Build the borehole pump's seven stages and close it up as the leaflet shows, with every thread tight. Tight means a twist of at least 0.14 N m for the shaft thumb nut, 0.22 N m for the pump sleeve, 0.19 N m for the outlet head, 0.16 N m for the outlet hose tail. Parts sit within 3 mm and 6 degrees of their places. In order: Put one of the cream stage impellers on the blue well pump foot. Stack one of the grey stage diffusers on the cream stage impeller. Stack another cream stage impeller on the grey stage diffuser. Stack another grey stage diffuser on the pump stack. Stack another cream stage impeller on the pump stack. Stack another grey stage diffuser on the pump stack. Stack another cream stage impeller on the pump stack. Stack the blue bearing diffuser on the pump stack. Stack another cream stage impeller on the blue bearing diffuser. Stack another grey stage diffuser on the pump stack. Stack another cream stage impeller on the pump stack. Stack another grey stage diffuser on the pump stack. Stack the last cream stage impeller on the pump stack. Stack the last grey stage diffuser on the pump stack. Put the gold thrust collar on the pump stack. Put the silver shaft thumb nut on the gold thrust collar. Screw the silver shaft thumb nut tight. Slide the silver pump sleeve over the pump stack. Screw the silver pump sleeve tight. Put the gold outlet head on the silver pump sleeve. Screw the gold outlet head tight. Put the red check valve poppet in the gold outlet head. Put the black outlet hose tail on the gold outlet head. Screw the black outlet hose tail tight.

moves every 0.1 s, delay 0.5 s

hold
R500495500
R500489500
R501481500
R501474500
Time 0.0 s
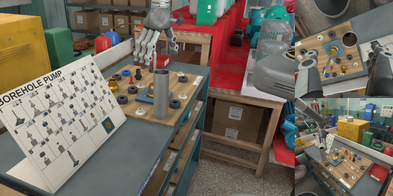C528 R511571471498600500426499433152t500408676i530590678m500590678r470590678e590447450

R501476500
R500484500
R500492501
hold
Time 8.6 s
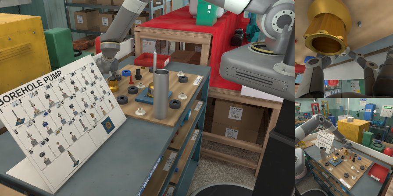C528 R443627543476583550406493466026t500475676i530625657m500523678r470625657e518500471

Rt500504498i500493506r500493506
Ri500492506r500492506
Ri500493506r500493506
R501499500t500505498i500492506m500490497r500492506
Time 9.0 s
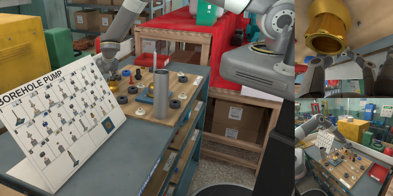C528 R443627543476583550406493466018t500479677i530625657m500520679r470625657e518500471

R502490499t500506498i500492505m500489497r500492505
R504479498500501500500t500507497i500492505m500488496r500492505
R510466493500509500500t500505498i500492505m500493498r500492505
R519459487500520500500t500503499i500493504m500496499r500493504
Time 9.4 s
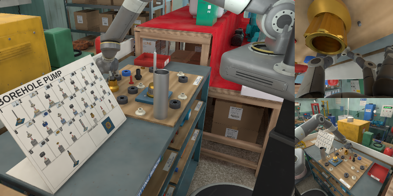C528 R443627543476583550406493466017t500480676i530618662m500519678r470618662e518500471

R524456482500528500500t500504499i500496502r500496502
R529456480500533499500t500505498m500494498
R531456479500535499500i500499501m500493497r500499501
R531457479500535499500t500506498i500496502m500491497r500496502
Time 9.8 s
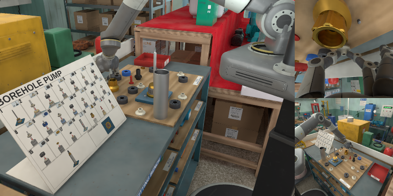C528 R444623542476583550406493466015t500480676i530608669m500518678r470608669e519496470

R532458479500536499500t500507498i500495503m500490497r500495503
R532460478500537499500t500508497i500495502m500489496r500495502
R534462477499536499500i500496502r500496502
R537465476499535498500
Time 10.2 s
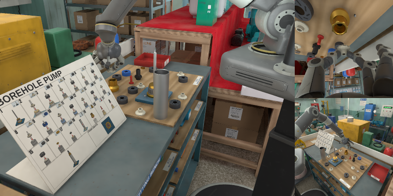C528 R455604536496583555400492504016t500479676i530602672m500518678r470602672e524484459

R539467476499534498500
R541469475500533498500
R543472474500534498500
R543476475499535499500
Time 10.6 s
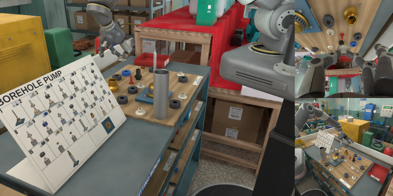C528 R470585526524583550417491554015t500480676i530598675m500518678r470598675e528477452

R538482479499532499500
R531488483499526498500
R520496488499516498500
R511502493
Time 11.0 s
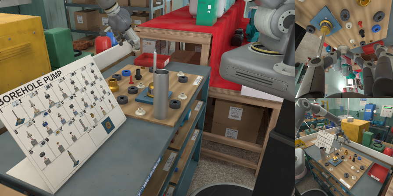C528 R488571515545584531454492588015t500480676i530595676m500517677r470595676e534470450

R504503496
R501502499t500506498i500499500m500494498r500499500
Rt500504499i500503498m500497499r500503498
Ri500507497r500507497
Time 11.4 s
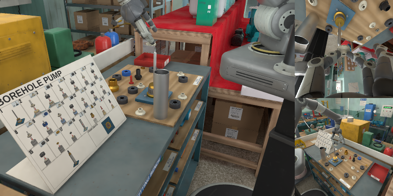C528 R505562505554584507498493600015t500480676i530595676m500517677r470595676e541463450

Ri500509496m500496499r500509496
Rt500503499i500507496r500507496
hold
Ri500503498r500503498
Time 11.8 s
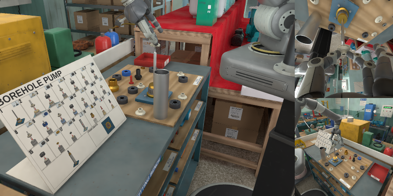C528 R507563503555583504503493600015t500480676i530595676m500517677r470595676e542462449

hold
hold
R500504498501501499500
R499509497502503498500
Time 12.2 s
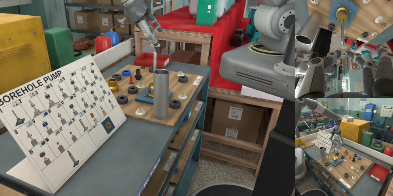C528 R507563503556583504503493600016t500480676i530603672m500519678r470603672e541462450

R498515498
R499518500
R501519500
R501520500t500504498m500494498
R500529500t500503499m500495499
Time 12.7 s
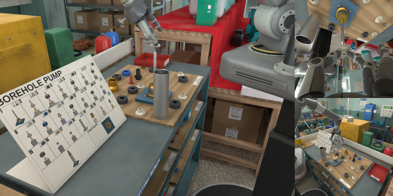C528 R508564502556583504504492600016t500480676i530606670m500519678r470606670e541463449

R499539500t500504499m500494498e484518499
R500545500t500504498i500498501m500492497r500498501e481522499
R501547500t500505498i500495503m500491497r500495503
R501545500t500506498i500493504m500490497r500493504
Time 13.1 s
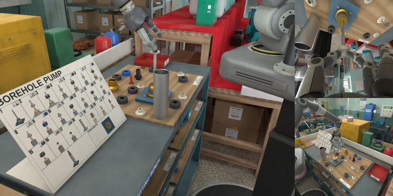C528 R507571502557582504506491599016t500480676i530606670m500519678r470606670e537466449

R500539500t500507497i500493504m500489496r500493504
R500528500i500494503r500494503
R500518500
R501512500i500497501r500497501
